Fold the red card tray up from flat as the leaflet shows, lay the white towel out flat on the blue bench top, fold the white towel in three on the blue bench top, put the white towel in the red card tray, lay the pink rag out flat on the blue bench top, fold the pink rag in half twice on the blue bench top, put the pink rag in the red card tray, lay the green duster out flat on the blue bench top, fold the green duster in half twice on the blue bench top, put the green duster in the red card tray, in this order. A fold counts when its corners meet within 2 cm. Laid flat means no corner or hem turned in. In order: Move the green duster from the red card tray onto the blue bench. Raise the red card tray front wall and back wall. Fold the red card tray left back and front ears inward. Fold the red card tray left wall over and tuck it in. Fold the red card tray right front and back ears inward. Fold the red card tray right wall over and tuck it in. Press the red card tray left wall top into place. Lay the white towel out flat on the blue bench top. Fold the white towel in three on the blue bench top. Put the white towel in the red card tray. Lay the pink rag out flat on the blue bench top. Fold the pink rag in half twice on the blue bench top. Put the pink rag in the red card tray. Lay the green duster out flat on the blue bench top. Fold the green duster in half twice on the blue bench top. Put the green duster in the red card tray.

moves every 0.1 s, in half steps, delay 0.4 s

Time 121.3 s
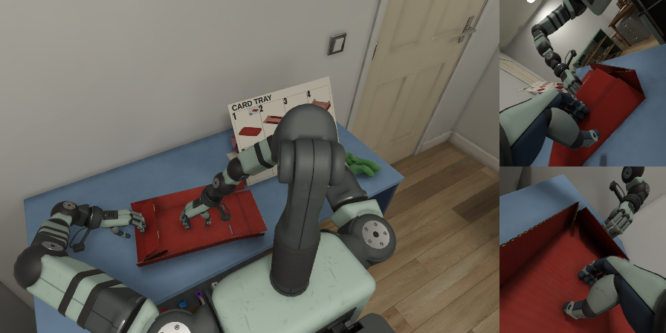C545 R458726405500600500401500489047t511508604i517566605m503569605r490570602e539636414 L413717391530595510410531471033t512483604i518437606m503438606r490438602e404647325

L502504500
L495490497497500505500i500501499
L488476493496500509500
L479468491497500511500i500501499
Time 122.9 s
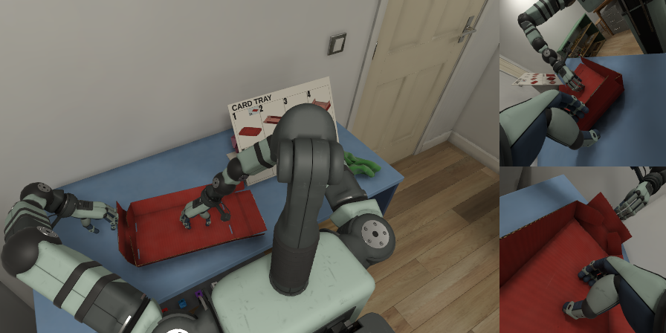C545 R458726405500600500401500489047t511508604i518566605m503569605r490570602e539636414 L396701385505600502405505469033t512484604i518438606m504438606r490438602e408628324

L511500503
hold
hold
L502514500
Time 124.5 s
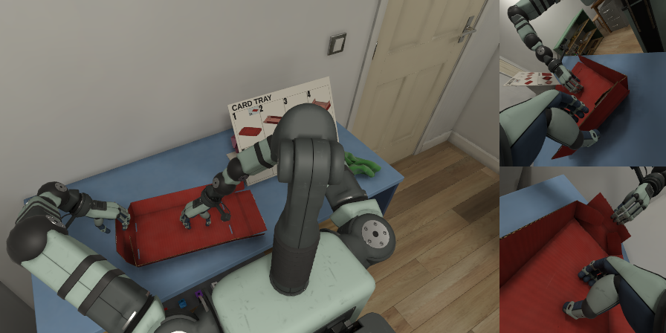C545 R458726405500600500401500489047t511508604i518566605m503569605r490570602e539636414 L403705386503600501405503469033t512484604i518438606m504438606r490438602e410627326

Lt500494500i500506500m500506500r500505500
Lt500494500i500506500m500506500r500505500
Lt500495500i500507500m500506500r500505500
Lt500494499i500507499m500506499r500505500
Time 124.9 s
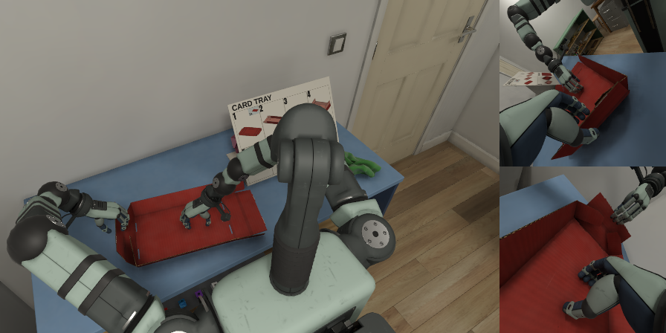C545 R458726405500600500401500489047t511508604i518566605m503569605r490570602e539636414 L403705386503600501405503469023t513480605i518445606m504444606r490443602e410627326

Lt500494499i500507499m500506499r500505500
Lt500494500i500506500m500506500r500505500
Lt500496500m500505500r500505500
Lr500505500
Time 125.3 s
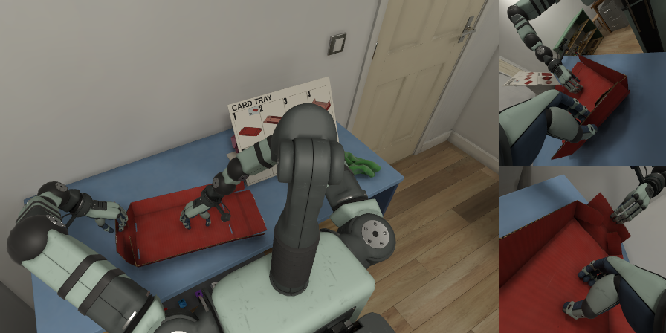C545 R458726405500600500401500489047t511508604i518566605m503569605r490570602e539636414 L403705386503600501405503469009t513473605i518452606m504451606r490449602e410627326

Lt501494498i500504498m500501499r500508500
Lt502486494i499508496m500502498
Lt502480491i499510495m500504497
Lr501504498
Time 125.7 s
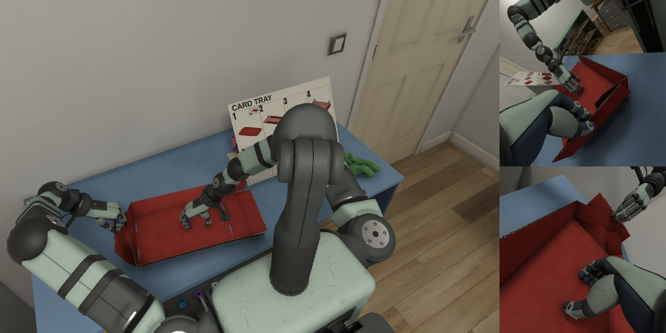C545 R458726405500600500401500489047t511508604i518566605m503569605r490570602e539636414 L403705386503600501405503469000t513470605i518457606m504457606r490455602e410627326

Li499511496m500504498r501506497
hold
Lr501505498
hold
hold
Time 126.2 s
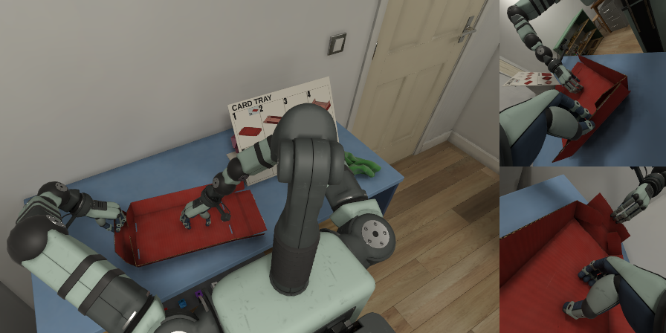C545 R458726405500600500401500489047t511508604i518566605m503569605r490570602e539636414 L403705387503600501405503469000t513468604i518458605m503457604r489458603e410627326

L511498503495500514500
L520496507490500525500
L529496509489500530500e553446530
L529500509491498531500
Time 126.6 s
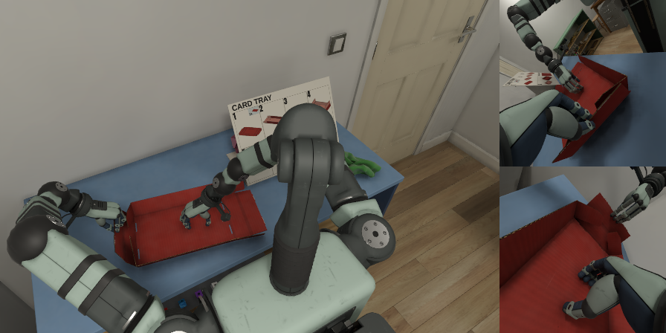C545 R458726405500600500401500489047t511508604i518567605m503569605r490570602e539636414 L403705387503600501405503469000t513468604i519459605m503458604r489459603e410627326

L527506508491500531500m500502499r501505497
L525512508489500532500
L523514509489500530500
L523514509489500530500
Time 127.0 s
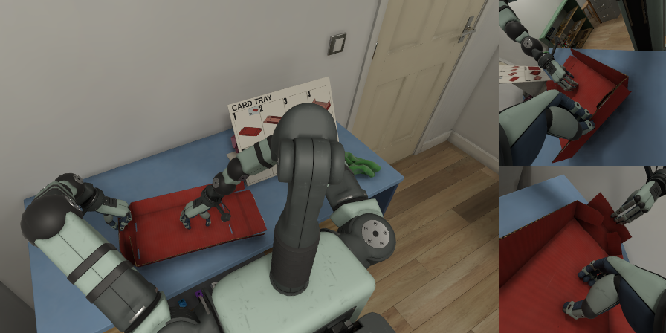C545 R458726405500600500401500489047t511508604i518567605m503569605r490570602e539636414 L408705388482598494407482469000t513468604i518459605m503458604r489459603e421616332

L520518507489500532500
L518520508491500531500
L518522506493500529500
L516522504492500525500
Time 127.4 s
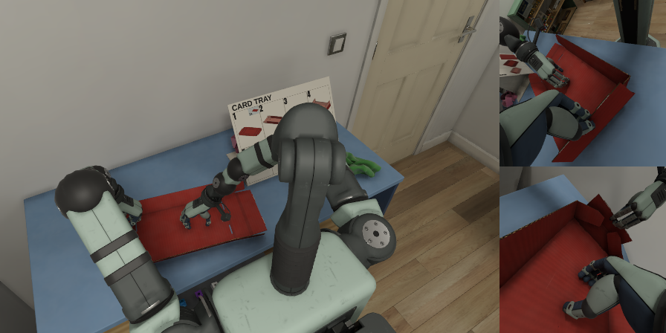C545 R458726405500600500401500489047t511508604i518567605m503569605r490570602e539636414 L412706389460591487414458472000t513468604i518459605m503458604r489459603e435610341

L509514502495498514500
hold
Li498510495r502507497
hold
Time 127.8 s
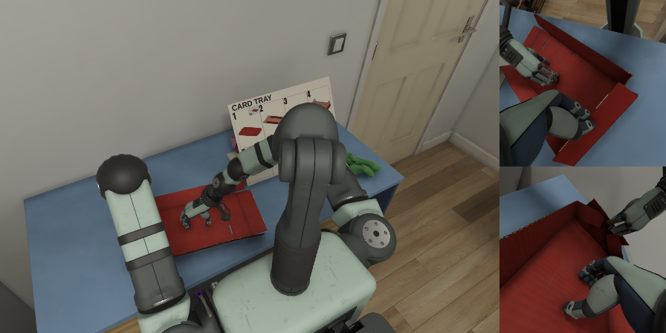C545 R458726405500600500401500489047t511509604i518567605m503569605r490570602e539636414 L415710390441579481425438476000t513468604i518459605m503458604r488459603e449610349

hold
L507506504499500504500
L512508507497500511500m501501499r502508496
L515510509496500516500
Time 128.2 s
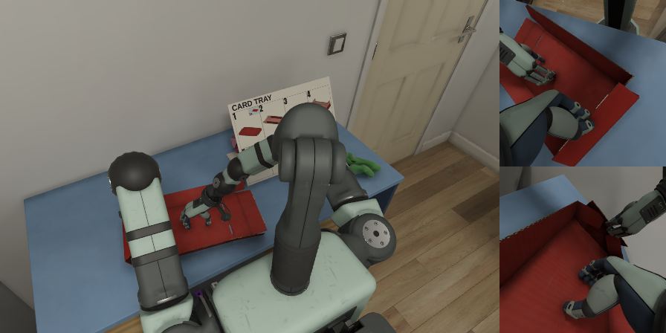C545 R458726405500600500401500489047t511509604i518567605m503569605r490570602e539636414 L415710390440577480427436476000t513468604i518459605m503458604r488458603e450610349

L517516508494500518500
L515520509494500518500e528520520
L514520507496500516500t501481492m500501500r503509495
L512518505497500511500e514518513
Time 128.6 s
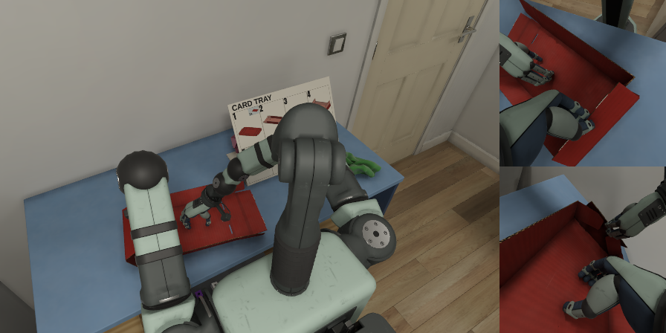C545 R458726405500600500401500489047t511509604i518567605m503569605r490570602e539636414 L417711391434571478432430478000t513468604i518459605m504457604r488459603e456611352

L507516504498500509500
L505512503
hold
hold
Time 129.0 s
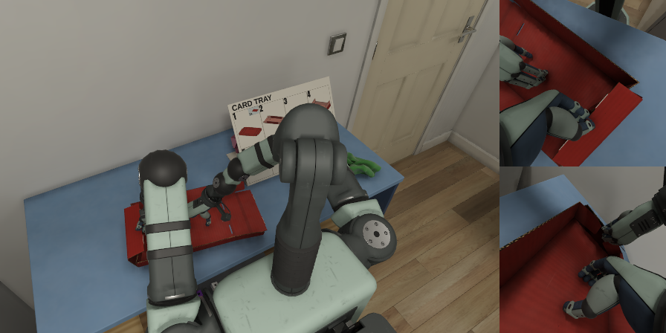C545 R459726405500600500401500489047t511509604i518567605m503569605r490570602e539636414 L419714392425561475442421481000t512468604i518459605m504457605r488459603e462615355

Lr504510495
L498504500501500496500
L494494500504500484500
L487484497510500473500r501508495
L482478494513500468500
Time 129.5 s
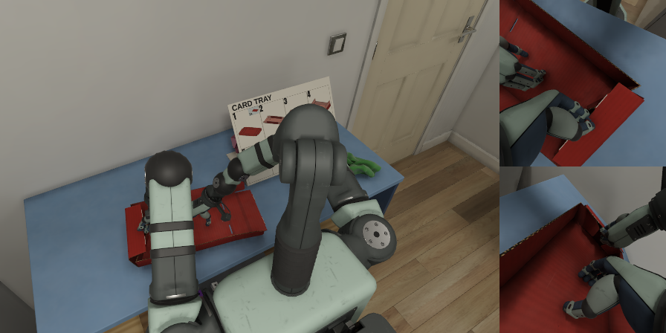C545 R459726405500600500401500489047t511509604i518567605m503569605r490570602e539636414 L420714392423559475444419481000t512469604i518459605m504457605r488459603e463615356

L480478493512500466500
L480478493510500467500
L478478493510500467500r502509495
L475482492511500468500
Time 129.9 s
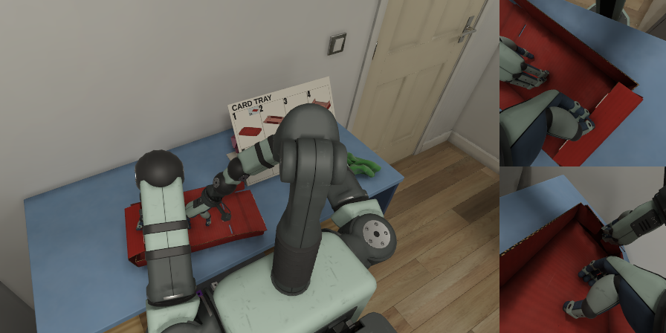C545 R459726405500600500401500489047t511509604i518567605m503569605r490570602e539636414 L418712392431569477435427478000t513468604i518459605m504457605r490458603e454611351

L475488492511500470500
L476492494510500473500r503510495
L478494495509500477500
L487496497505500486500
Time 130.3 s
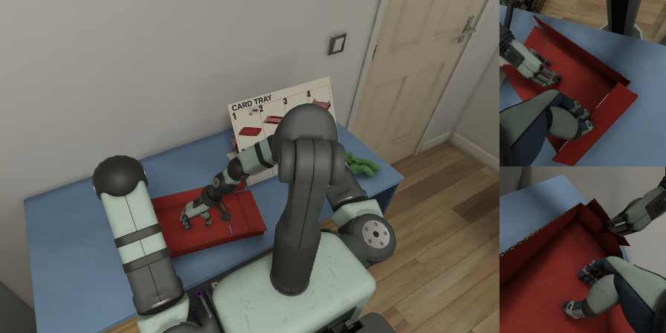C545 R458726405500600500401500489047t511509604i518567605m503569605r490570602e539636414 L414708390450585483419447474000t512468604i518459605m504457605r488459603e439609343

Lr505511495
hold
hold
Lt501485494i499507497m500503498r504508496
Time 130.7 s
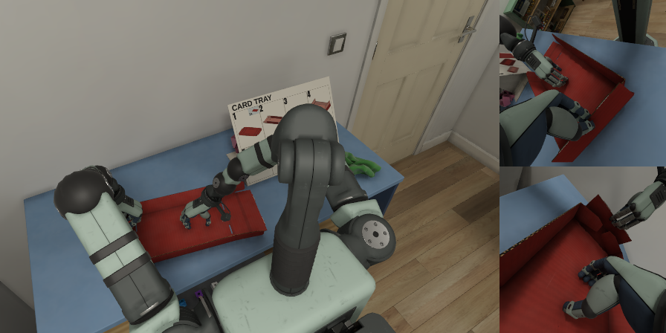C545 R458726405500600500401500489047t511508604i518567605m503569605r490570602e540636414 L410706389466594489411465471000t512468604i518459605m504457605r487460602e429612337

Lt500495498i500502499m500501499r501502499
Lt500501500i500499500m500499500r499500500
Lr499499500
Li500499500m500498501
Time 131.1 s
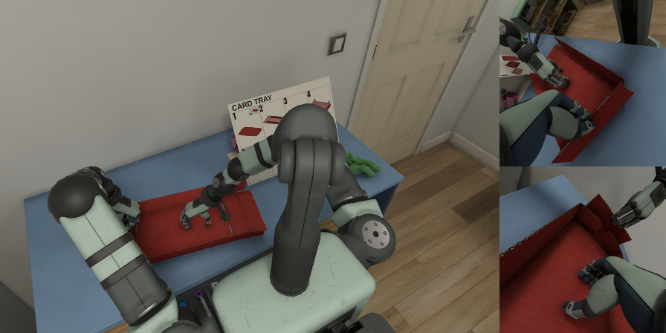C545 R458726405500600500401500489047t511508604i518567605m503569605r490570602e539636414 L410706389467594489410466472000t512469604i517459605m504458604r488460603e429612337

Lt500500499i500499500m500498501r500498500
Lt500502499i500497500m500496500r499495500
Lt500506500i500491500m500491500r500492499
Lt500510500i500487500m500488500r501486499
Lt500511501i500485501m500487501r502485500
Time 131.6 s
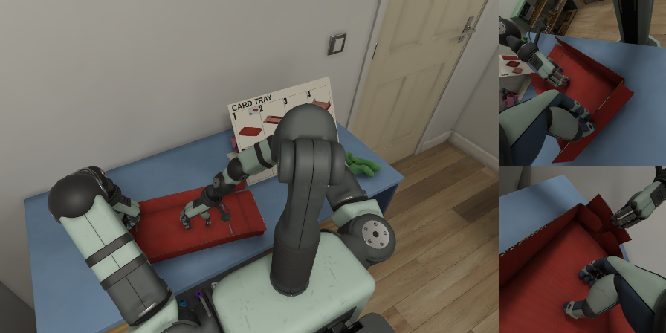C545 R458726405500600500401500489047t511508604i518567605m503569605r490570602e539636414 L410706389467594489411465471001t513471604i518458605m504456605r487459603e429612337

Li500488501m500490501r501489500
Lt500503500r502493500
Li500497500
hold
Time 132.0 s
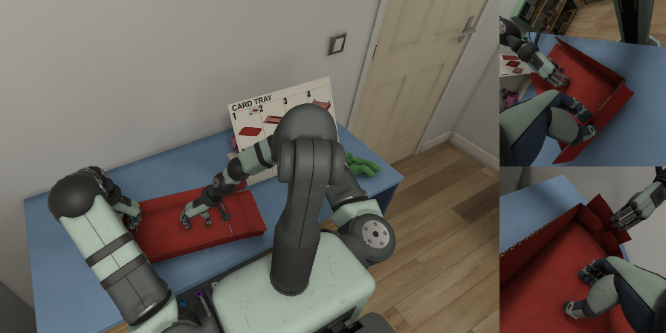C545 R458726405500600500401500489047t511508604i518567605m503569605r490570602e539636414 L410706389467594489411465471021t513480604i518446605m504445605r488446602e429612337

hold
hold
hold
L509474502504500484500t500503501i500497500m499497500r500496500
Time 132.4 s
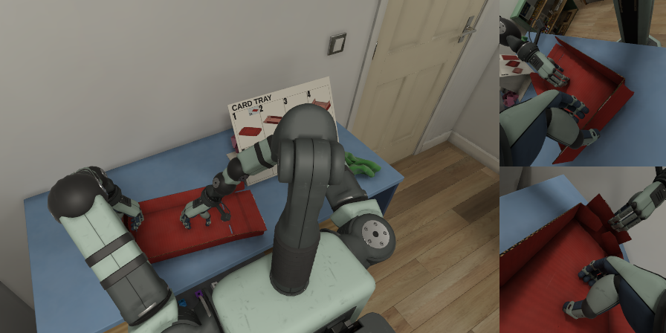C545 R458726405500600500401500489047t511508604i518567605m503569605r490570602e539636414 L410706389467594489411465471031t513482604i518439605m504439606r490439602e429612337

L511448503511500470500t500501501i500498500m499498500r500498500
L482454494512500466500t500504500i500496500m500496500r500496500
L453476485512500464500t500500499i500499500m500499500r500499500
L444496481512500464500t500503500i500497500m500497500r500497500
L448510482510500465500t500501500i500499500m500499500r500499500
L459520485510500465500t500503500i500498500m500497500r500498500
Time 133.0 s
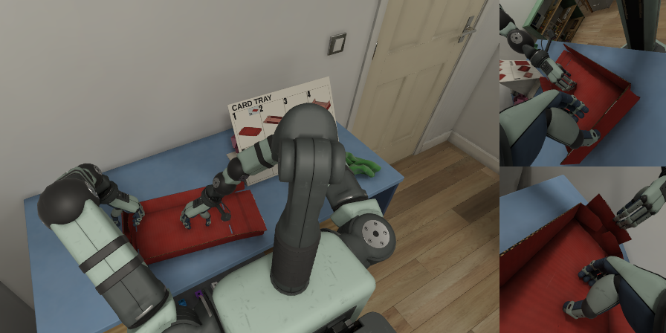C545 R458726405500600500401500489047t511509604i518567605m503569605r490570602e539636414 L411699390481598494407480470034t513484605i518437605m503437606r490436602e421613330

L470526487512500466500
L483532492512500466500
L495536497512498466500i500499500r500499500
L511530503511498468500
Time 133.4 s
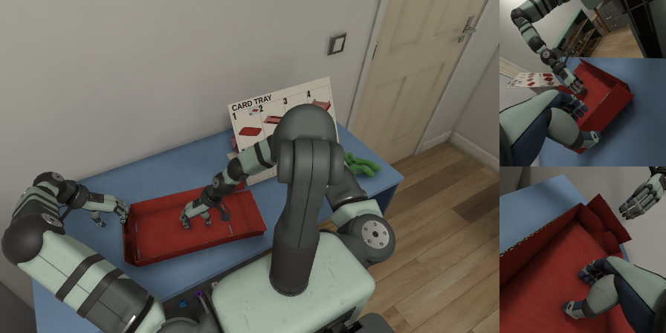C545 R458726405500600500401500489047t511508604i518567605m503569605r490570602e540636414 L401699386508600502405508470039t512486605i518435605m503435606r490434602e407631322

L527520510508500473500
L536510512507500478500
L538506511506500482500
L535508510507500486500
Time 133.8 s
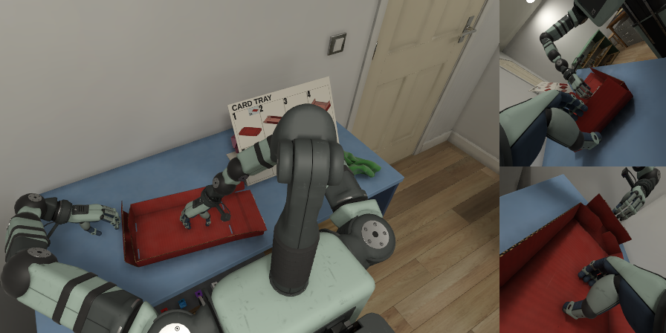C545 R458726405500600500401500489047t511508604i518567605m503568605r490570602e540636414 L398706385533594511411535471042t512488604i518434605m503433606r490433602e401651319

L531510509505500486500
L529512509502500491500
L527514510501500496500
L518508506501500498500
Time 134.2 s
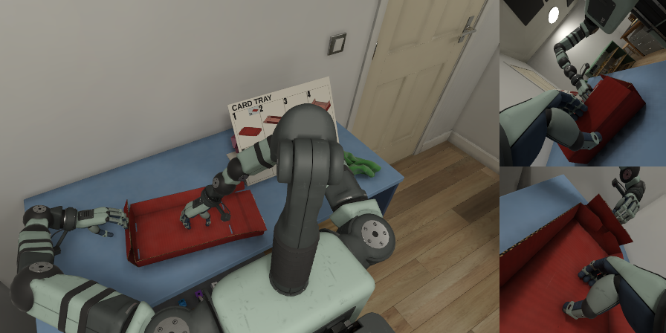C545 R458726405500600500401500489047t511508604i518567605m503568605r490570602e540636414 L406708388548587515418550473042t512488604i518433605m503433606r490433602e401658318

hold
Lm500501499
hold
L502500500500500498500t500502500i500499500m500499499r500498500
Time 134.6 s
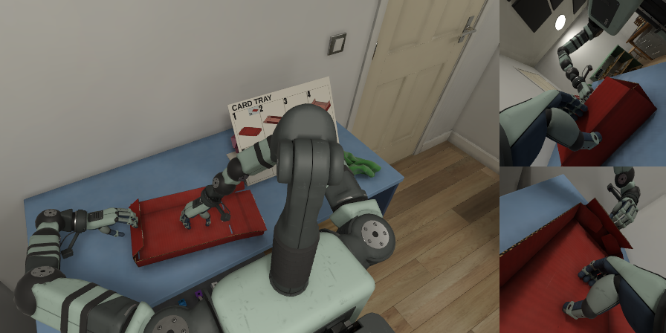C545 R458726405500600500401500489047t511508604i518567605m503569605r490570602e540636414 L411711389553583517421555474042t512488604i518433605m503433606r490433602e401660319

L504504499502500491500t500505500i500495500m500495500r500495500
L504506501504500484500t500502500i500498500m500498501r500499500
L506508500506500484500t500504500i500495500m500496501r500497500
L508510500503500489500t500505500i500494500m500495500r500495500
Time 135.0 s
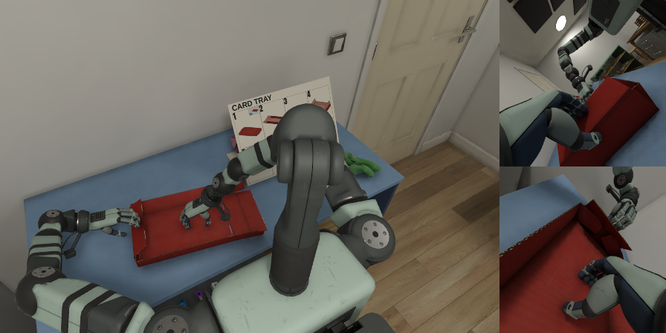C545 R458726405500600500401500489047t511508604i518567605m503569605r490570602e540636414 L411711390553583517421556474042t512488604i518433605m503434605r489433602e401661319

L509512502500500500500i500495500m500494500
L509512502497500511500t500501500i500500499m500498500r500499500
L509508502496500516500t500501500i500501500m500498500r500500499
L509508502496500516500r500501500
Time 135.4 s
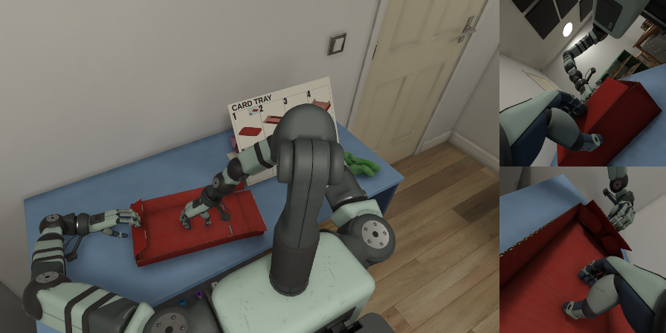C545 R458726405500600500401500489047t511508604i518567605m503569605r490570602e540636414 L412712390561576520427564476050t512492604i518429605m503430605r489429602e402668319

L506504500497500511500
Lm500500501
Lm500501500
Lt500499500m500501500
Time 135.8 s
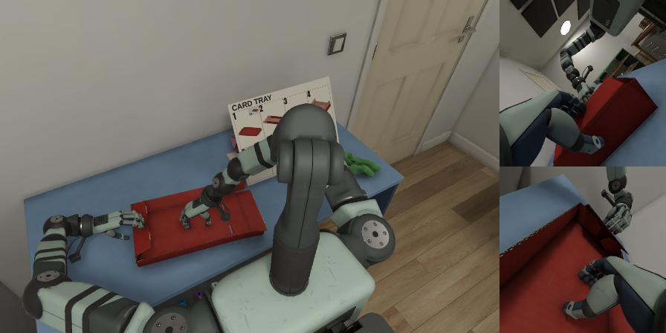C545 R458726405500600500401500489047t511508604i518567605m503569605r490570602e540636414 L414715390555581518423558475056t512495604i518427605m503425605r489427602e401663319

L502502501t500498500i500501500r500502500
L504504501497500505500t500499500i500499500r500503500
L506506499497500511500t501491500i500505500m500503500r500505500
L506508500495500514500t501478498i500512500m500507500
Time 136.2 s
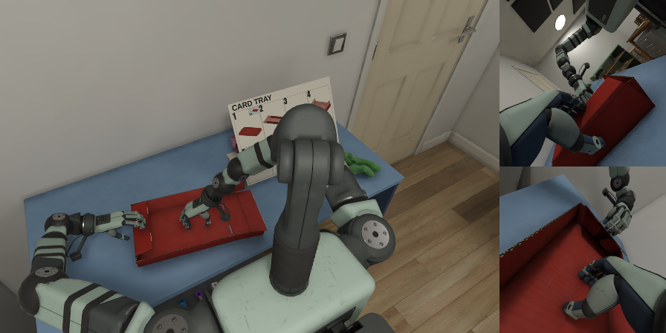C545 R458726405500600500401500489047t511508604i518567605m503569605r490570602e540636414 L414715390553583518421556474057t512495604i518427605m503425605r489426602e401662319

L504510501495500514500t502474496i500515499m500509500
L502510501494500518500t503468490i499522496m500513498r500504500
L502512501493500520500t502478492m500511498r500505500
L506512500493500522500t501482494i499518496m500511498r500505500
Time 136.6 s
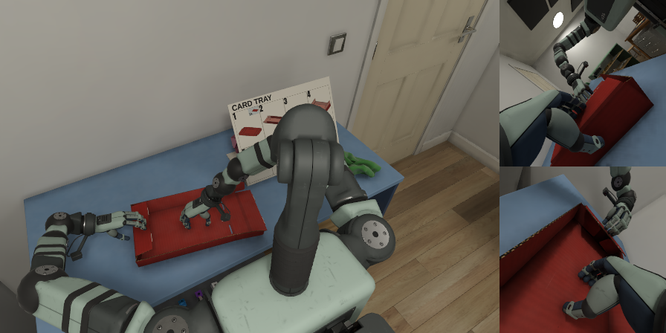C545 R458726405500600500401500489047t511508604i518567605m503569605r490570602e540636414 L414716390549586516418551473051t513491604i518428605m503426605r489430602e401658320

L509512502493500522500t501489497i500510498m500505500r500507500
L511506503496502516500t501494499i501504500
L511504501t501494499
Lt500498500i500500501m500499500r500502500
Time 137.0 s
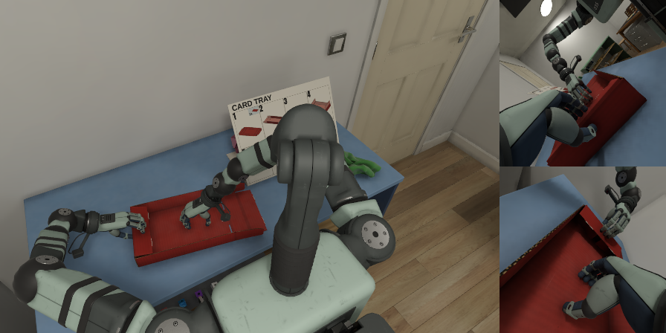C545 R458726405500600500401500489047t511507604i517566605m503568605r490570602e540636414 L413718390537592512413539471019t513472601i517442604m503439603r490435602e402650322

Lt500502501i500497500m500498500
L509506502498500500500t499504502m500497501
L506506500496500509500t500501501i500498500
L502506500494500518500t501492498i500503500m500501500
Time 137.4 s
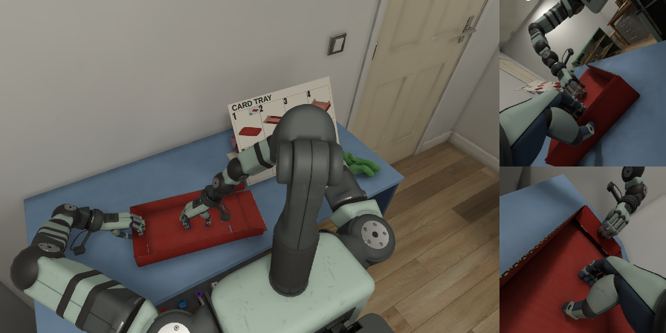C545 R458726405500600500401500489047t511508604i517566605m503569605r490570602e540636414 L413719390528595510409530470015t513471601i518445604m503441604r490441602e403646324

L500506500494500518500t502482493i500509498m500505499
L500504500495500514500i500510498
L500504500497500511500t502481492i500514496m501508498r500502500
L502502501496500509500t502482493i499514496r500505500
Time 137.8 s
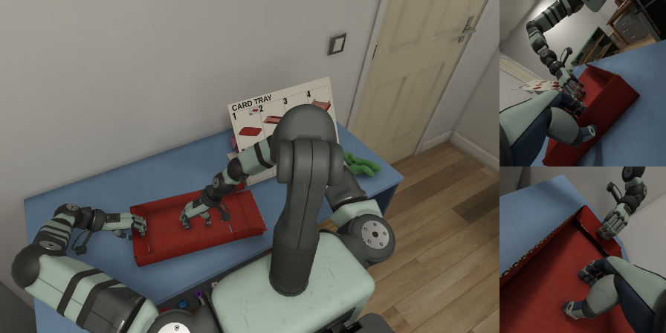C545 R458726405500600500401500489047t511508604i518567605m503569605r490570602e540636414 L413720390524597508408525470022t513475603i517441604m503439605r490441602e405642326

L504502501496500509500t502483493i499514496m500507498r500505500
L504500501497500511500t502483493i499513496m500506499r500505500
L504502501497500511500t502483493i500513496
L504502501497502511500t503483493i500513496m500505499r500503500
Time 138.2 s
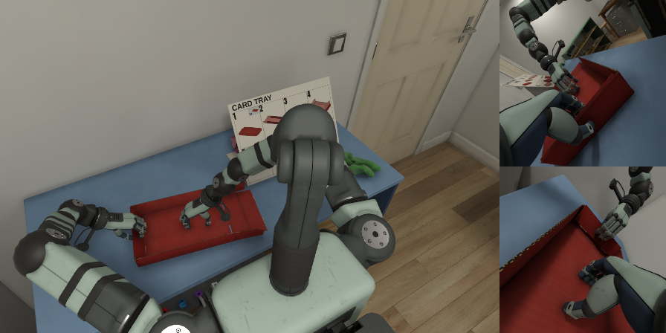C545 R458726405500600500401500489047t511508604i518567605m503569605r490570602e540636414 L412721389514599505406514469009t513467601i518445604m504444603r490442602e407638328

L502504501498502509500t503483493i500513496m500505499r500503500
L504504501498500507500t503483492i499513495m500506498r500503500
L504504501497500505500i499514495m500506498r500504499
L504506501497500505500t502483493m500506498r501506498
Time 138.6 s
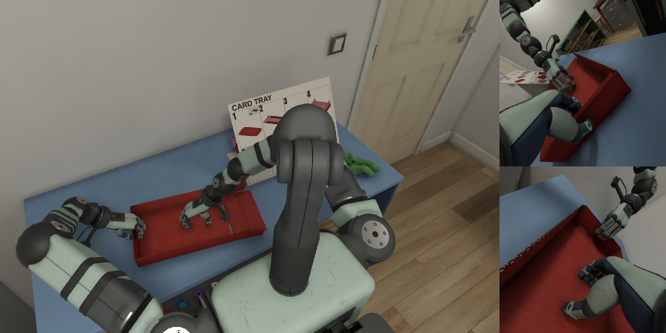C545 R458726405500600500401500489047t511508604i518567605m503569605r490570602e540636414 L412721389506600502405506469004t513465601i517449604m504448603r490447603e410634330

hold
hold
L502506501t503482491
hold
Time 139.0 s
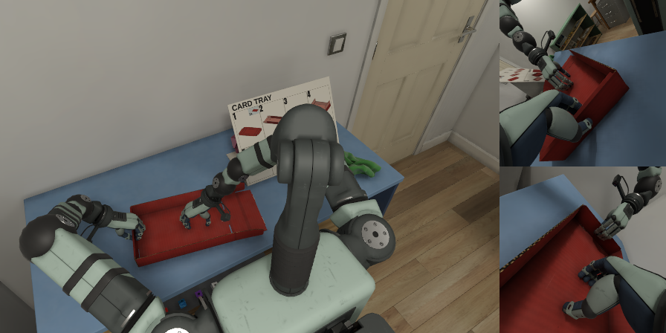C545 R458726405500600500401500489047t511508604i518567605m503569605r490570602e539636414 L411722389501600500405501469001t513463601i517450604m503450603r489449603e411632331

hold
L504506501499500504500e500502502
L507508502498500509500
L507508502496500509500
L506510500495500512500
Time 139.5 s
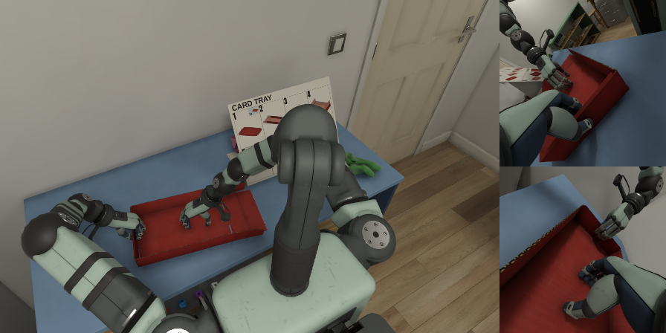C545 R458726405500600500401500489047t511508604i517567605m503569605r490570602e539636414 L412721389499600500405499469001t513464601i517451604m503450604r490450602e411632332

L504512501495500512500
L505512503495500512500
L505514503495498514500
L504516501495498514500
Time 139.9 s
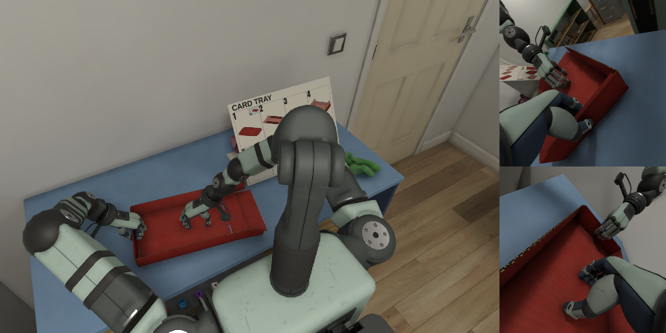C545 R458726405500600500401500489047t511508604i517567605m503569605r490570602e540636414 L412722389492600498405492469001t513464602i517451604m503451603r490451602e414629333

Li500511496
hold
hold
R503502495500498500500i500502500 L500510500500500492500t502479490i499509496m500503499
